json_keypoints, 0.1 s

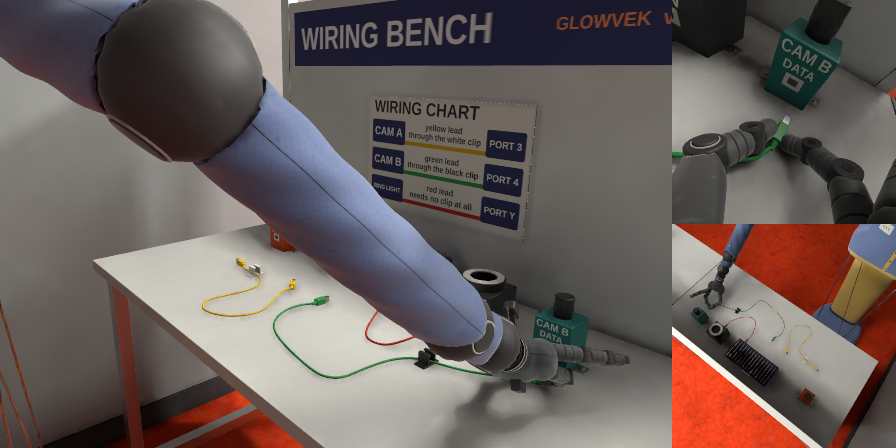R 831 -767 26, 83 12 -55, 32 -90 29, 63, tips 0 -19 176, 15 126 155, -15 6 173. Base. Camera 36 -1150 518, 63 73 -28, 76 -65 1
{"arm": {"points": [731.3, -782.1, 91.5, 817.2, -729.8, 14.0, 844.1, -804.5, 37.8], "thumb": [0.0, -18.9, 176.4], "index": [15.2, 126.5, 155.0], "middle": [-15.2, 6.4, 172.7]}, "base": [0.0, 0.0, 0.000]}

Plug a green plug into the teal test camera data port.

{"arm": {"points": [731.0, -779.6, 100.7, 819.2, -736.1, 23.9, 841.6, -796.9, 45.5], "thumb": [0.0, -5.0, 170.8], "index": [15.2, 127.2, 155.2], "middle": [-15.2, -8.9, 164.3]}, "base": [0.1, -0.2, 0.000]}
